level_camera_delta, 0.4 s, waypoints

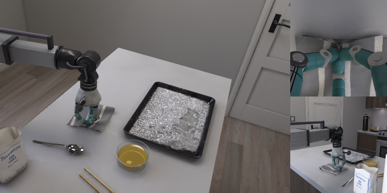R -145 684 742, -1 99 -12, -77 7 64, 0, tips 0 -8 143, 8 4 143, -6 4 143. Camera 1612, 7 59 81, 99 -11 0

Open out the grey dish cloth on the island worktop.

R499502497514500499517t500519488i476486481m524486479
